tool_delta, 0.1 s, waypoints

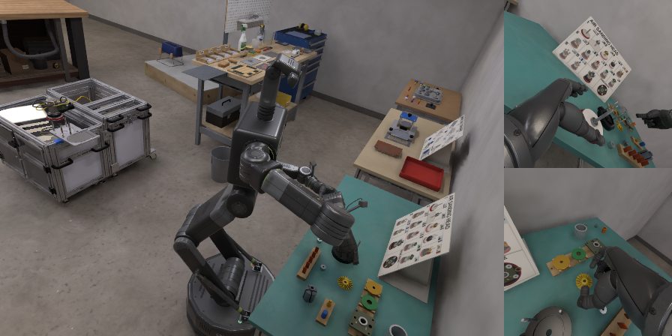R 510 904 814, 41 91 3, 6 0 -100, 25, tips 16 19 106, 17 74 107, 6 44 75, -10 40 66, -22 39 59. L 509 936 1158, -2 9 -100, -100 0 2, 96, tips 15 12 123, 21 -106 124, 4 -106 125, -13 -107 122, -28 -104 102. Base. Camera 1840, 8 56 82, 99 -14 0

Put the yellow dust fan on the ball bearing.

R482530536499500501501t500500500i500500500m500500500r500500500l500500500 L499499499500500500500 B500500500
